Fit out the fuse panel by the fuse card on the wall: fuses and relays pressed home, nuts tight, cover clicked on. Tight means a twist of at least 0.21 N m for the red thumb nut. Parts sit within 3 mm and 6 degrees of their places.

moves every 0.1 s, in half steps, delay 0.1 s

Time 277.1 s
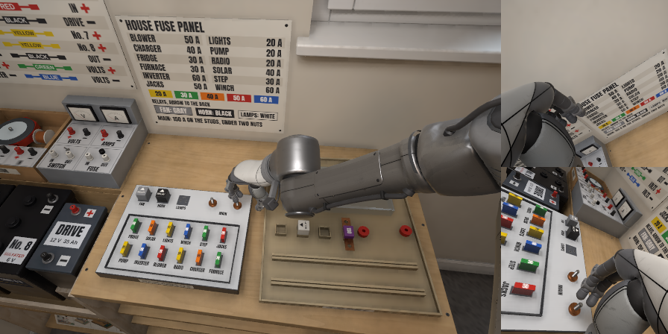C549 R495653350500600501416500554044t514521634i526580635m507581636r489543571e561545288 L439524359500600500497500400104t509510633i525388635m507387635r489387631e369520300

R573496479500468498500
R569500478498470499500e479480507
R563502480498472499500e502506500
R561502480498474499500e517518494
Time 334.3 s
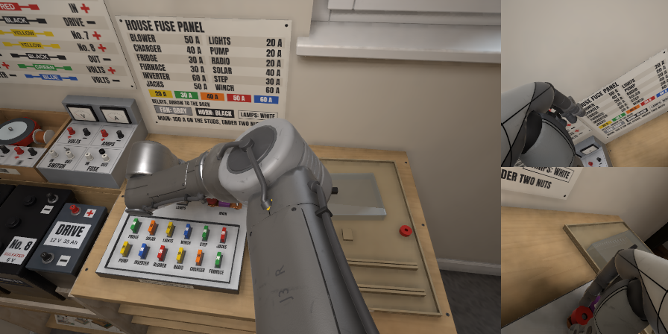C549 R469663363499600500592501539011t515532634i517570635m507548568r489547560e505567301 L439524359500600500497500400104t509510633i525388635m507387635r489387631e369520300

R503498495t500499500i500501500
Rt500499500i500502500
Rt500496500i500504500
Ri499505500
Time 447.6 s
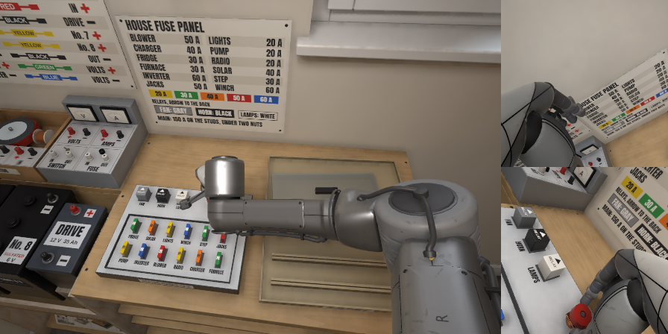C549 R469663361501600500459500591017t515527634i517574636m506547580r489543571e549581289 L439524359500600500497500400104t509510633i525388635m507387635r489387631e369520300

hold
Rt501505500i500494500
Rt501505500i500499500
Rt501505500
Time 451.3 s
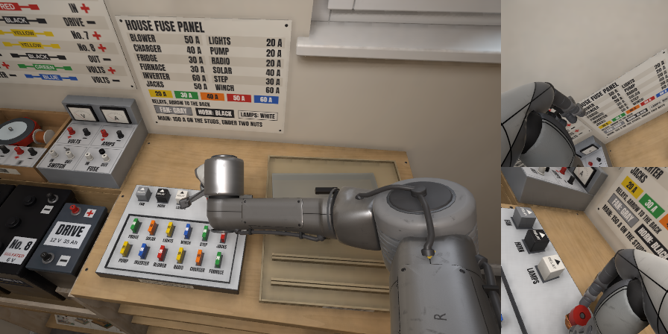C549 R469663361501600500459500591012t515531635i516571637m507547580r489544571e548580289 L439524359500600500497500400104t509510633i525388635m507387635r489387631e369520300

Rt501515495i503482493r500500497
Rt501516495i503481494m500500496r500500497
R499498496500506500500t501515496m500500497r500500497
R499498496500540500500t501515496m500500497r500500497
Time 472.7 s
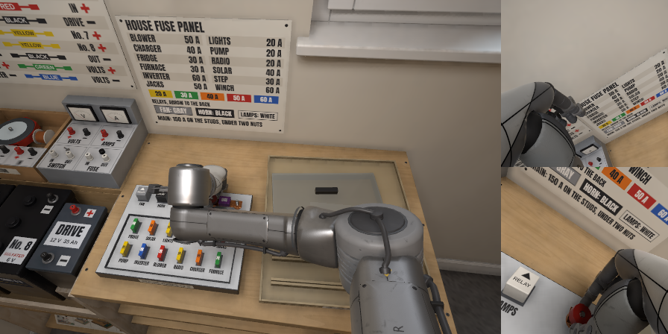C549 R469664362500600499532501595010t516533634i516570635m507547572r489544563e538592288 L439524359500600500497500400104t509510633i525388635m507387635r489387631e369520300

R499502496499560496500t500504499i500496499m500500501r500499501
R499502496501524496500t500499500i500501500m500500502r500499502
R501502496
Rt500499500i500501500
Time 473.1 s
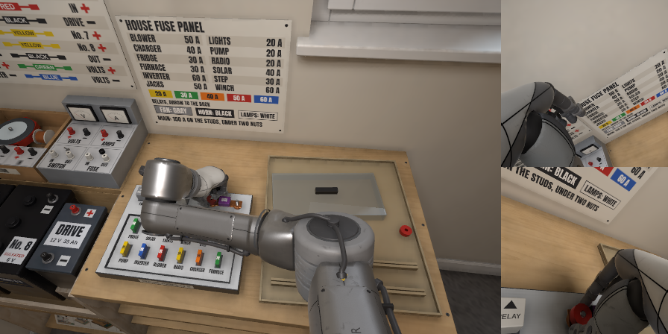C549 R469664362500600499564500577011t515532634i516572635m507547572r489544564e525597289 L439524359500600500497500400104t509510633i525388635m507387635r489387631e369520300

Rt500499500
Rt500498500i500502500
Rt500498500
hold
Rt500498500m500500504r500500503
R501496498500492500500t500498500m500500505r500500505
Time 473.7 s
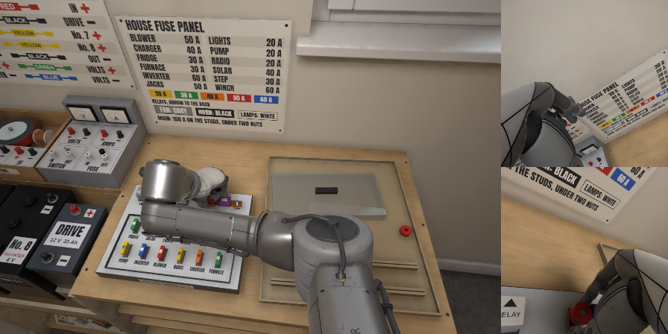C549 R469665362501600499564500577015t515529634i516574635m507547573r489544564e524597289 L439524359500600500497500400104t509510633i525388635m507387635r489387631e369520300

R500496498500458500500m499500505r500500505e540482504
R502496500500422500500r500500504
R503496497499402502500t500499500m500500502
R503496497499398502500m500500502e581456494
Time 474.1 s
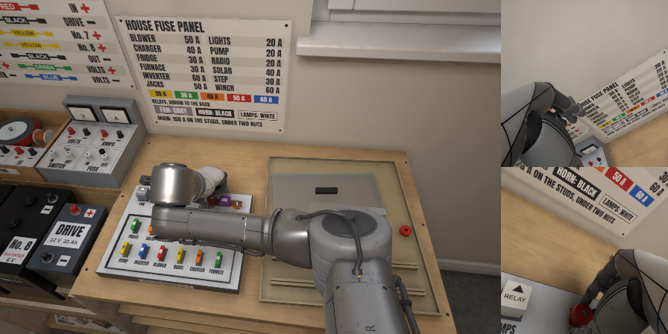C549 R469664362502600500539500592017t515528634i516575635m507547578r489544570e532594289 L439524359500600500497500400104t509510633i525388635m507387635r489387631e369520300

R501496498500398502500r500500501
R501494498500406502500
R501494496499440504500
R501494498499476504500e508478506
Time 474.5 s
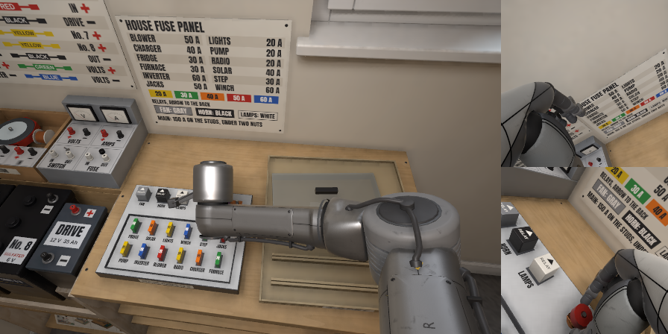C549 R469664361503600500468501595017t515527634i516575635m507546580r489544571e547584288 L439524359500600500497500400104t509510633i525388635m507387635r489387631e369520300

hold
hold
hold
R500500498t500501500i500499500
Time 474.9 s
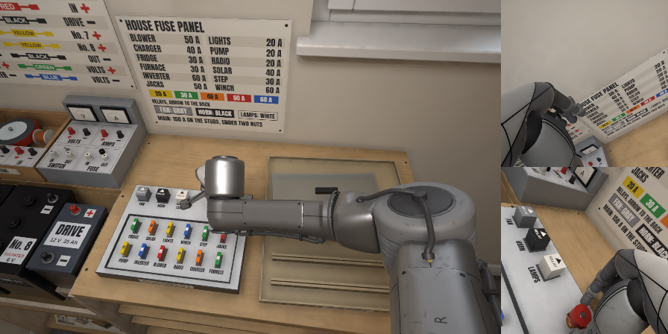C549 R469664361501600500458500591017t515527634i516575635m507546580r489544571e548582289 L439524359500600500497500400104t509510633i525388635m507387635r489387631e369520300

Rt501504500i500496500
hold
Ri500495500
Rt500503500i500495500
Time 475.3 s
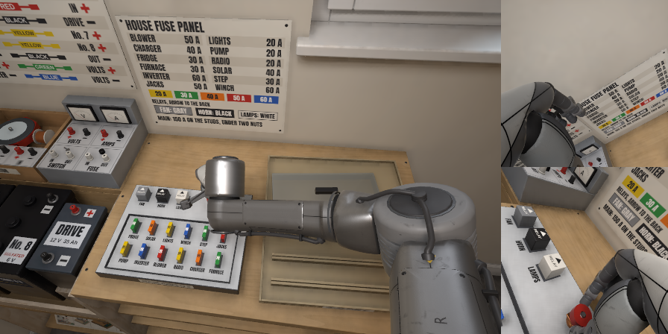C549 R469664361501600500458500591012t515530634i516572636m507546580r489544571e548582289 L439524359500600500497500400104t509510633i525388635m507387635r489387631e369520300

Ri499500500
R499498496500506500500t500501500i500496499
R499500496500542500500t500507498i501490497m500501498r500500498
R500500498500578498500t501514496i503483495m500500496r500500497e456550497
R497502497500598498500t501515495i503482494r500500497
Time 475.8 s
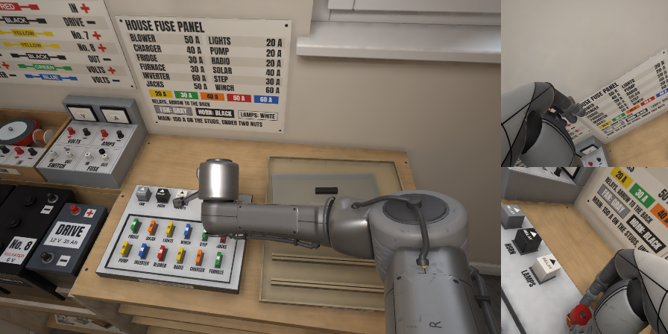C549 R469664361500600499477501597011t516532634i516571635m507547579r489544570e547584288 L439524359500600500497500400104t509510633i525388635m507387635r489387631e369520300

R497502497501602498500t501515496m500500497r500500497e417548507
R497502497501602498500t501515496i502483495m500500497r500500497
R499502496501596498500t500511497i501487497e399532507
R499502494500562498500t500504499i500496499m500499500r500500501
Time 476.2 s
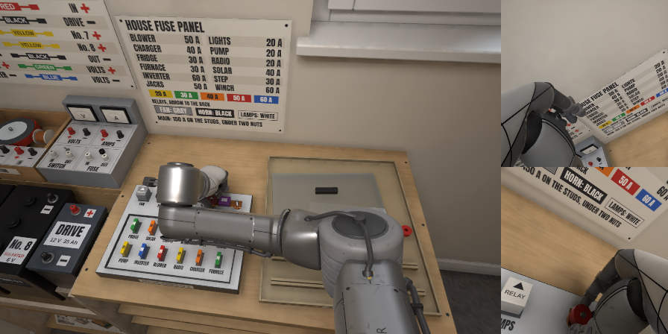C549 R469664362499600499548501588010t516532634i517570635m507547574r489544566e533595289 L439524359500600500497500400104t509510633i525388635m507387635r489387631e369520300

Rt500500499i500501500m500500502r500500502
Rt500499500
Ri501500500
Rt500498500
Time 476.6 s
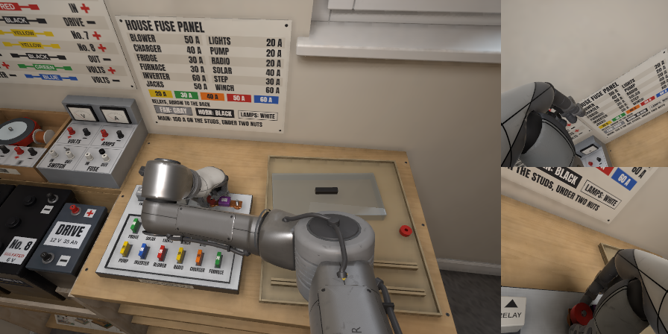C549 R469665362500600499563501577012t516532633i517573635m507547576r489544568e525597289 L439524359500600500497500400104t509510633i525388635m507387635r489387631e369520300

Ri500500499
hold
R500498498500494500500t500499500
R500496500500460500500
R502496500500422500500i500499500e572474498
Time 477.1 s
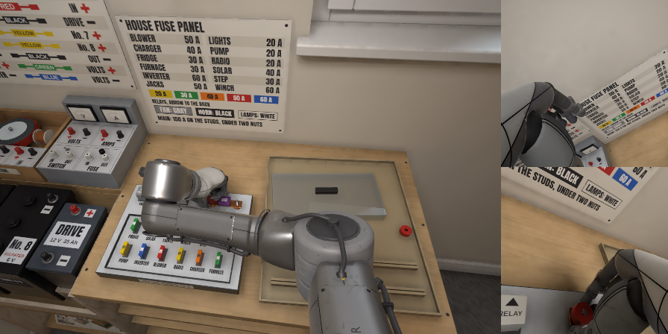C549 R469665362500600499562501578014t515530633i517574635m507547576r489544568e525597289 L439524359500600500497500400104t509510633i525388635m507387635r489387631e369520300

R503496497500402500500
R503496497500398502500t500499501i500500501m500500502r500500501e583458495
R503496495500398502500
R501494496500404502500t500499500r500500502e552446503
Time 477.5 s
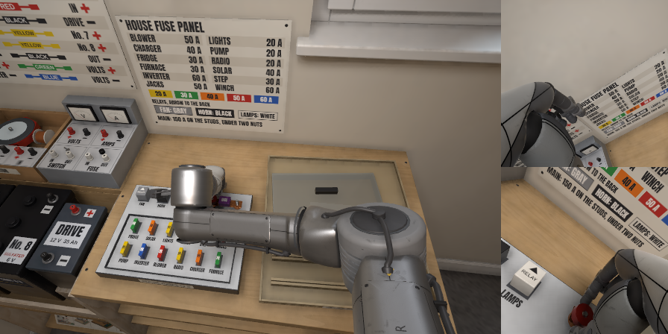C549 R469665361502600499503501600015t515529633i517574635m507547576r489544568e540590288 L439524359500600500497500400104t509510633i525388635m507387635r489387631e369520300

R501494498501438504500t500499500i499500500m500500502r500500502
R502494500t500498500
Ri500501500m500500502r500500501
Rt500501501i500498500r500500501
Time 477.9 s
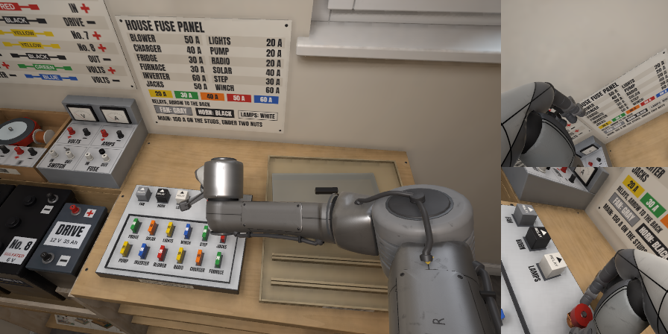C549 R469664361502600501458500591016t515528634i516574636m507547579r489544570e548582289 L439524359500600500497500400104t509510633i525388635m507387635r489387631e369520300

Rt501504501i500494500
Rt501505500
Rt501506500i500494500
Rt501506500i500499500
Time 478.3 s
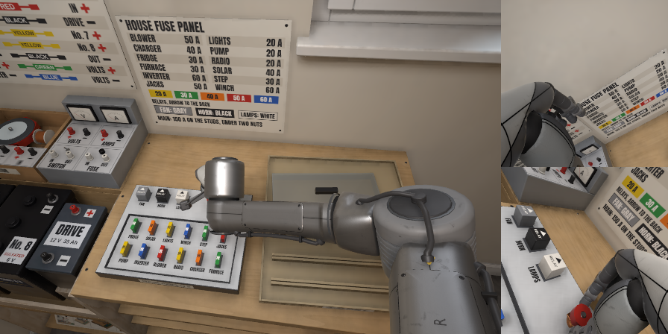C549 R469664361501600501459500591012t515530635i516571636m507547580r489544571e548582288 L439524359500600500497500400104t509510633i525388635m507387635r489387631e369520300

Rt500503499i501494498
Rt501509497i502488496m500500498r500500498
Rt501515495i503481494m500500496r500500497
R499498496500506500500t501517495i503480494r500500497
R499498496500540500500t501517495m500500497r500500497
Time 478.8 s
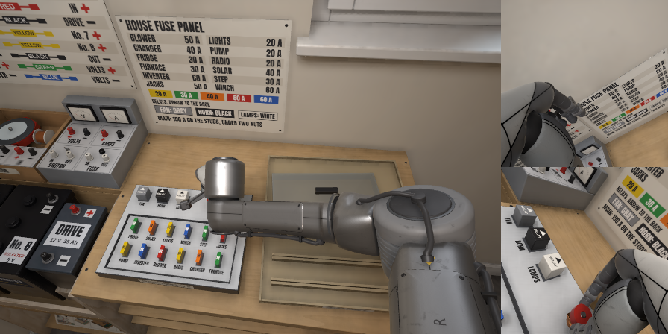C549 R469664361501600501459500591009t516533634i516570635m507547578r489544570e548583288 L439524359500600500497500400104t509510633i525388635m507387635r489387631e369520300

R499500496498578500500t501516495m500500497r500500497e456546499
R499500496500598500500t501516495m500500497r500500497
R497500497500602498500t501516495m500500497r500500497e415546507
R497502497500602498500t501516495m500500497r500501497
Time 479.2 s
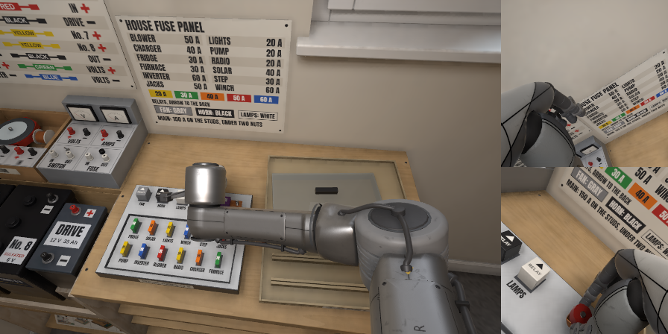C549 R469664362500600499504501600009t516533634i517569636m507547574r489544566e542590288 L439524359500600500497500400104t509510633i525388635m507387635r489387631e369520300

R497502497500596498500t501512496i502486496r500500498
R499500494501562496500t500505499i500496499m500500501r500500501
Rt500501500i500501500e464502505
R499500496500504498500t500499500
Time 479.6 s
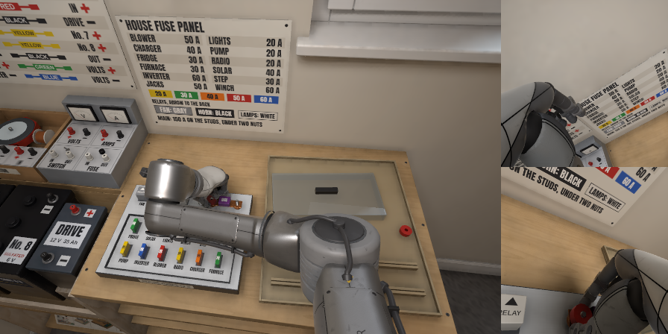C549 R469665362500600499562501578009t516533634i517570636m507547572r489544563e525598288 L439524359500600500497500400104t509510633i525388635m507387635r489387631e369520300

R501500496i500500499r500500501
Rt500498500i500500499
Rt499497500i500502500
Rt499496500i500503500
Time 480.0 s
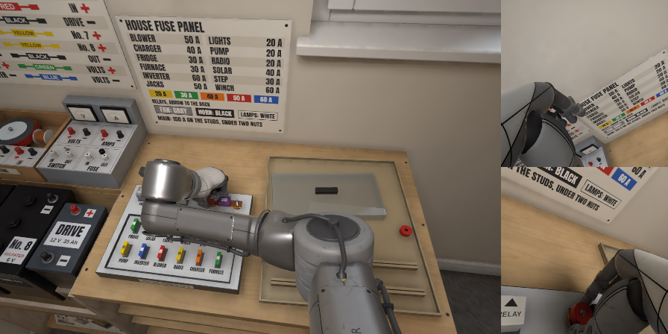C549 R469665362500600499563500577012t515532634i517573635m507547573r489544565e524597289 L439524359500600500497500400104t509510633i525388635m507387635r489387631e369520300

Ri500503500
Rm500500501r500500501
R501498498500494500500t500499500i500499500m500500504r500500503
R502498500500460500500t500499500i500499500m499500505r500500504
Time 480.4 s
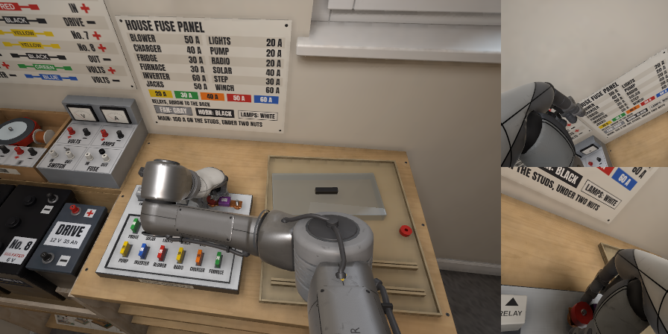C549 R469665361501600499563500577017t515528634i517576635m507547573r489544566e524597289 L439524359500600500497500400104t509510633i525388635m507387635r489387631e369520300

R502496500500422500500m499500505r500500504e574474498
R501496498500402502500
R503494497500398502500m500500502r500500502e581456496
R503496497500398502500
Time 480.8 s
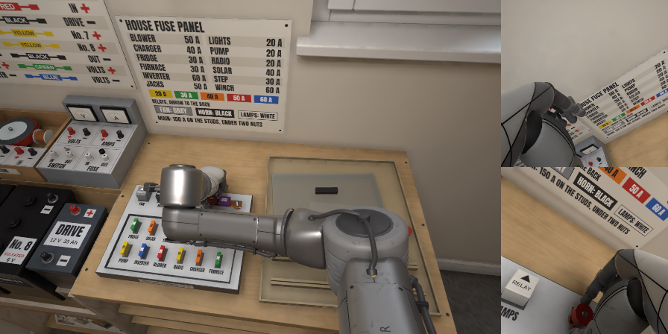C549 R468665362502600499521500598018t515527634i517575635m506547579r489544570e537593288 L439524359500600500497500400104t509510633i525388635m507387635r489387631e369520300

R501494498499404502500
R500494498499440504500
R500494498501476504500
Re499492504
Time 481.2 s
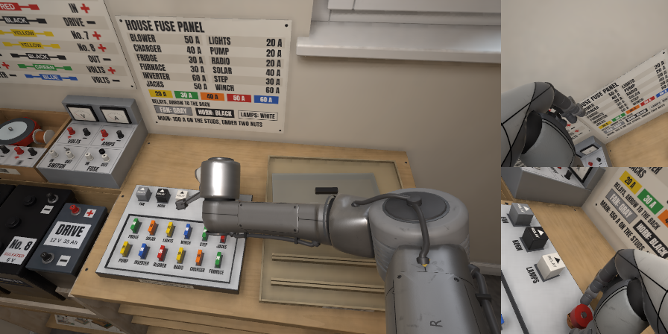C549 R469664361502600500460501592018t515527634i517575635m507547580r489544571e547583288 L439524359500600500497500400104t509510633i525388635m507387635r489387631e369520300

Rt500501500i499499500
R501498498t501504500i500495500
Ri500495500
Rt501504500i500495500
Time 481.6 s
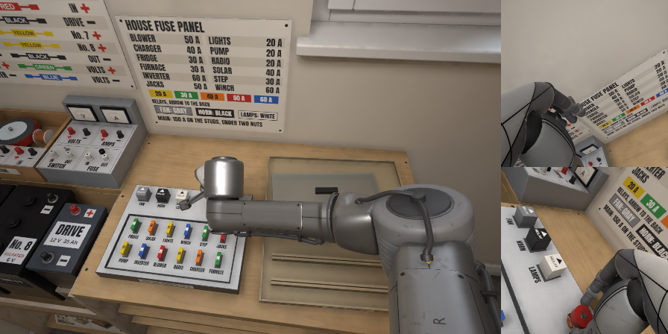C549 R469664361501600500458500591016t515528634i516574635m507547580r489544571e548582288 L439524359500600500497500400104t509510633i525388635m507387635r489387631e369520300

Rt501503500i499500500
Rt500502500i500496499
Rt500508498i501489497m500500498r500500498
Rt501514496i503483495m500500496r500500497
R500500498500508500500t501516495i503482495r500500497
R500500498500542500500t501516495i503482495m500500497r500500497
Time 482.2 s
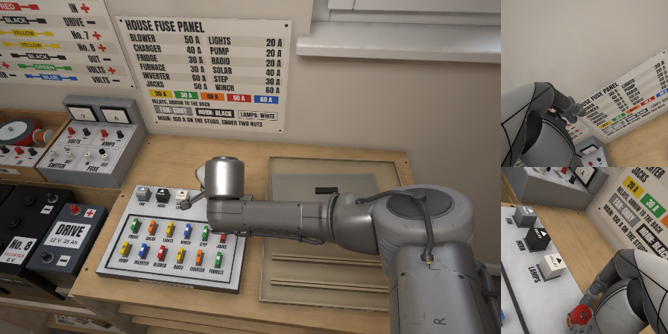C549 R469664361501600500459500591010t516532634i517571635m507547577r489544569e548582288 L439524359500600500497500400104t509510633i525388635m507387635r489387631e369520300

R499500496500578500500t501516495m500500497r500500497e458548496
R499500496500596500500t501514496i502485495m500500497r500500497
R499502496500602498500t501515496i502483495m500500497r500500497
R499502496500602498500t501515496m500500497r500501497e401542508
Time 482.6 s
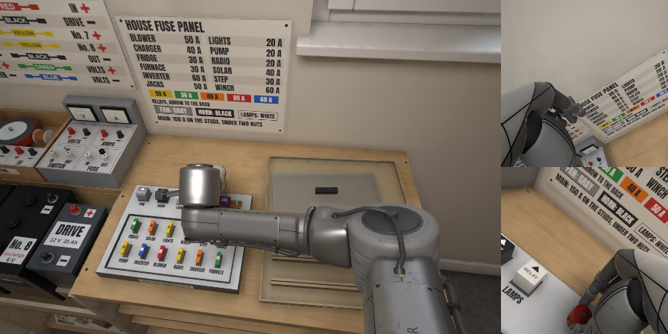C549 R469664362500600499513501599010t516533634i518571635m507547573r489544565e542590288 L439524359500600500497500400104t509510633i525388635m507387635r489387631e369520300

R499502496500596498500t501512497i501487497r500500498
R499502494499562496500t500504499i500496499m500500501r500500501
Rt500500499i500501500
R501502496t500499500
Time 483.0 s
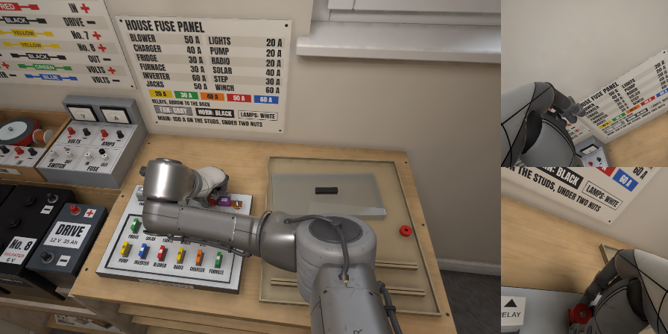C549 R469665362500600499563501577010t516533634i517572636m507547572r489544564e525597288 L439524359500600500497500400104t509510633i525388635m507387635r489387631e369520300

Rt500498500i501500500r500500501
hold
Rt500498500i500501500
hold
R500498498502494500500i500501499
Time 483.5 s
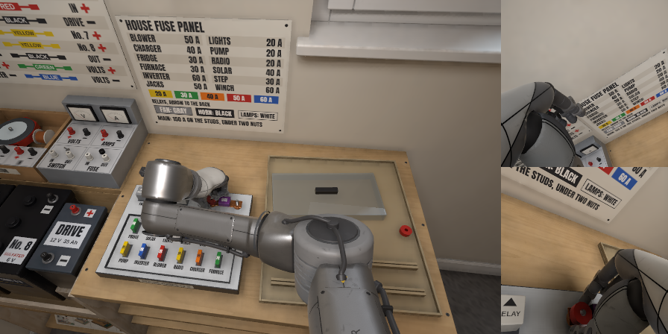C549 R469665362501600498563501577013t515530634i518573636m507547573r489544565e524598288 L439524359500600500497500400104t509510633i525388635m507387635r489387631e369520300

R500496498502460500500e538486503
R501496498500422500500
R504496499499402502500i500499500e588462496
R504494499499398502500t500499500m500500502r500500501
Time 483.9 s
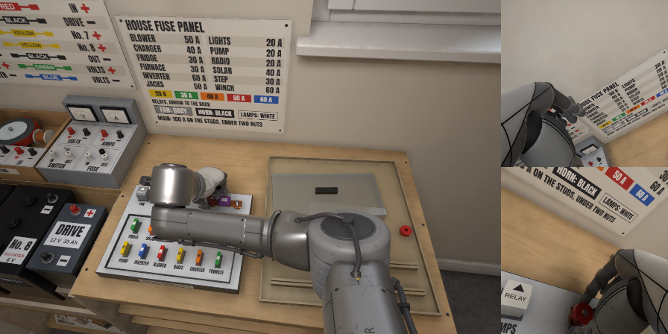C549 R469665362502600499539500592015t515529634i518574635m507547573r489544565e532595288 L439524359500600500497500400104t509510633i525388635m507387635r489387631e369520300

R501494498500398502500t500498500i499500500m500500504r500499503e570448499
R501496496500404502500i499500500m500500505r500499504
R501494498501438504500m500500504r500500504
hold
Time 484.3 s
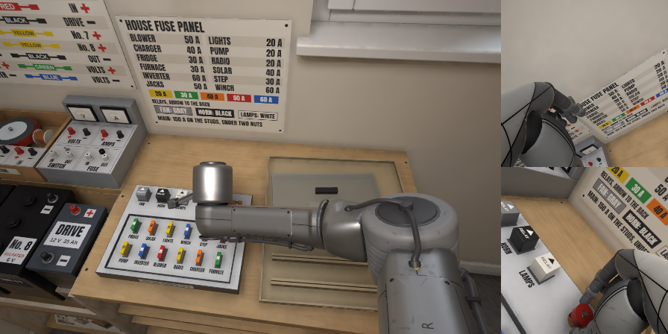C549 R469665361503600500468501595016t515528634i517574635m507547576r489543568e546585288 L439524359500600500497500400104t509510633i525388635m507387635r489387631e369520300

R500496498499496502500i499500500m500500502r500500502
Rt500500501
Rt500503501i499497501
Ri500497500
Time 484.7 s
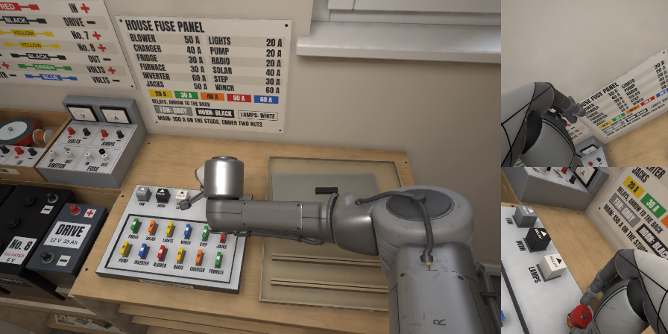C549 R469664361501600500458500591017t515527634i516574635m507546579r489543571e548583288 L439524359500600500497500400104t509510633i525388635m507387635r489387631e369520300

Rt501505500i500495500
Rt501505500i501494500
Rt500502500i500499500
Rt501506498i501494498
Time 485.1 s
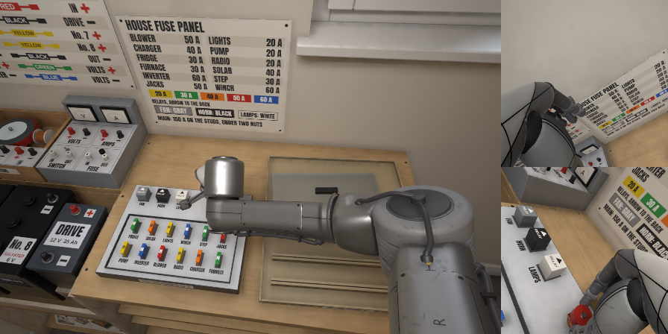C549 R469664361501600500458500591012t515531635i516571636m507547579r489543571e548583288 L439524359500600500497500400104t509510633i525388635m507387635r489387631e369520300

Rt501513496i501488496m500500497r500500497
R501500498500506500500t501518494i502483494
R500500498500542500500t501517495i502484495m500500496r500500497
R500500498500580500500t501517495m500500497r500500497e456548497
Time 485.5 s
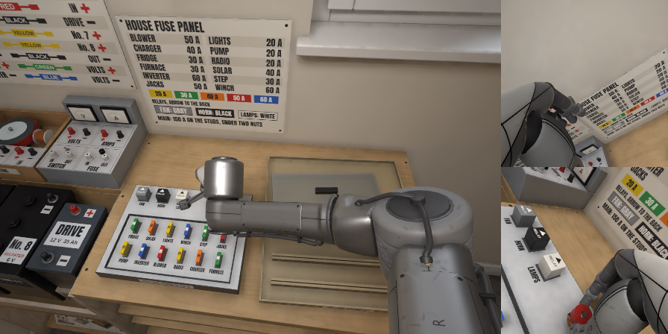C549 R469664361501600500463501593009t516533634i516570635m507547577r489543568e548583288 L439524359500600500497500400104t509510633i525388635m507387635r489387631e369520300

R500500498500598500500t501516495m500500497r500500497
R500500498501602498500t501516495i502484495m500500497r500500497
R500502498501602498500t501516495m500500497r500501497e403540508
R499502496500596498500t501512497i502488497r500500498
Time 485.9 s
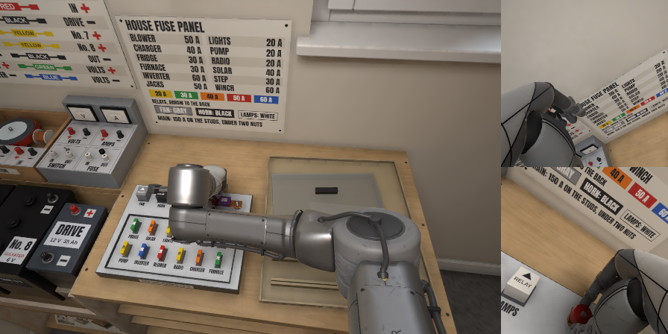C549 R469665362500600499532501595009t516533634i516570635m507547573r489543565e537594288 L439524359500600500497500400104t509510633i525388635m507387635r489387631e369520300

R501502496499560496500t500504499i501496499m500500501r500500501
R501502496499522496500t500499500i500501500m500500502
hold
Rt500499500
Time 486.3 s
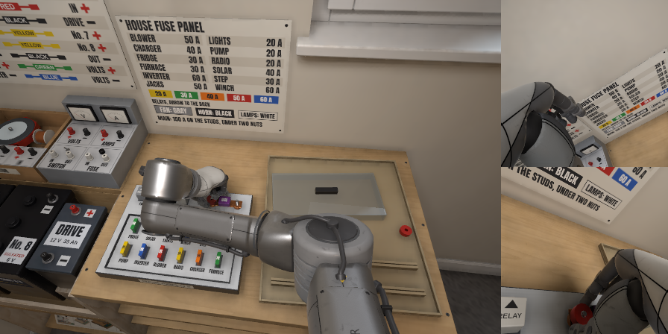C549 R469665362500600499563501577011t515532634i517572635m507547573r489543565e524597288 L439524359500600500497500400104t509510633i525388635m507387635r489387631e369520300

Rt500499500i500501500
Rt500498500i500502500
Rt500498500
R500498498500494500500
R500496498500460500500t500498500m500500502r500500502
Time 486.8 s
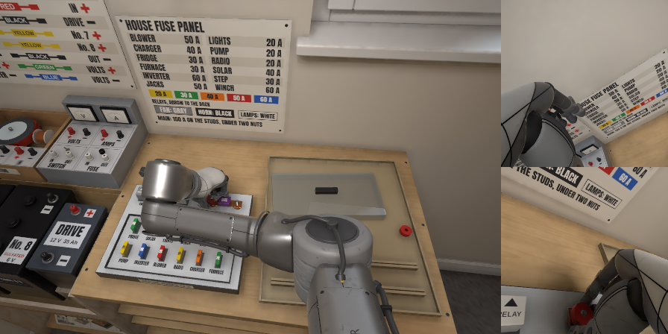C549 R469665362501600499563501577014t515530634i516574635m507547574r489543565e524598288 L439524359500600500497500400104t509510633i525388635m507387635r489387631e369520300

R502494500500422500500t500498500m500500504r500500504e576472499
R503496497500402502500m500500502r500500504
R503494497500398502500m499500502r500500504e584456497
R501494498500398502500t500499500m499500502
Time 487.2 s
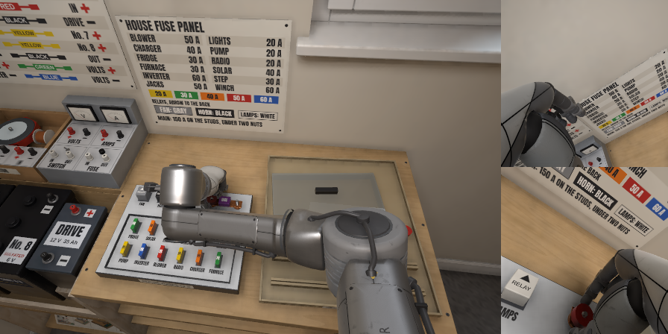C549 R469665362502600499522501598017t515528634i516575635m507547577r489543569e536593288 L439524359500600500497500400104t509510633i525388635m507387635r489387631e369520300

R501494498499404504500e550444504
R500494498499440504500m500500503
R502494500501476504500
hold
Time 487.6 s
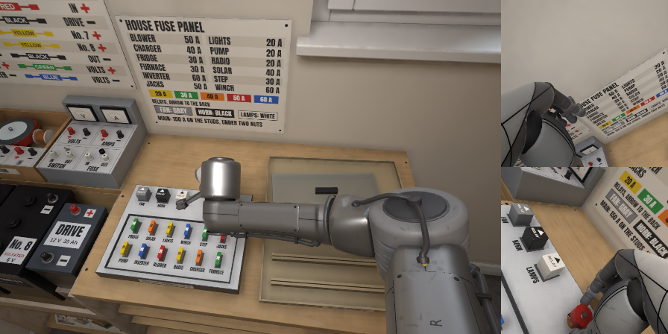C549 R469664361502600500460501592017t515527634i517575635m506546579r489543571e547583288 L439524359500600500497500400104t509510633i525388635m507387635r489387631e369519300

hold
Rm500501500
Rt500501500
Rt501504500i500496500
hold
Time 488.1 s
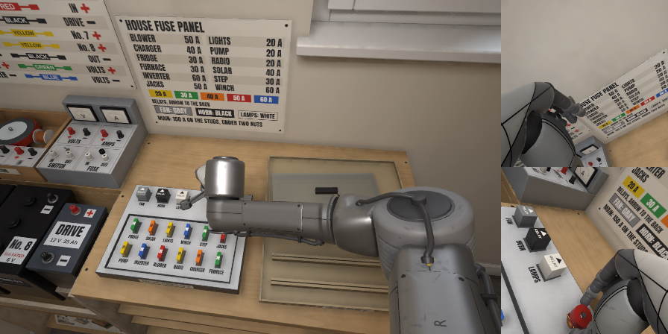C549 R469664361501600500458500591017t515527634i517575635m507547580r489543571e548583288 L439524359500600500497500400104t509510633i525388635m507387635r489387631e369520300

Ri500496500
Rt501503500i500496500
Ri500495500
R501496496500508500500t500499500i500499500
R501498496500542500500t500506499i501493498m500500499r500500499
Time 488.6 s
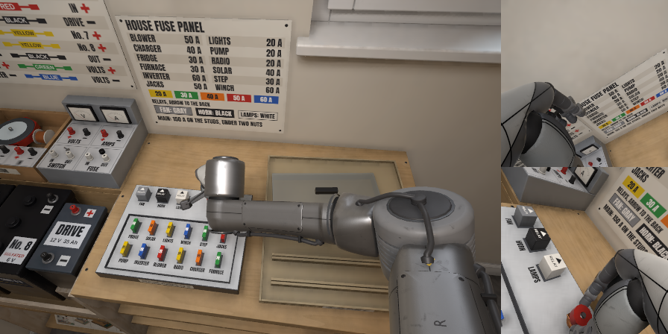C549 R469664361501600500458500591012t515531634i517571636m507547580r489543571e548583288 L439524359500600500497500400104t509510633i525388635m507387635r489387631e369520300

R499500496500578498500t501514496i502485495m500500496r500500497e456546499
R499502496500598498500t502519494i503480493
R499502496500602498500t501517495m500500497r500500497e417546507
R499502496501602498500t501518495m500500497r500500497
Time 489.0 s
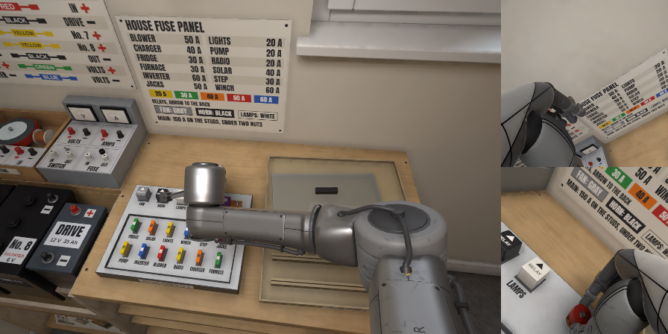C549 R469664362500600499504501600009t516533634i517570635m507547577r489543569e541591287 L439524359500600500497500400104t509510633i525388635m507387635r489387631e369520300

R499502496501596498500t501513496i502485495
R499502494500562498500t500505499i500495499m500499500r500500501e429518506
Rt500500499i500501500m500500502
Rt500499500
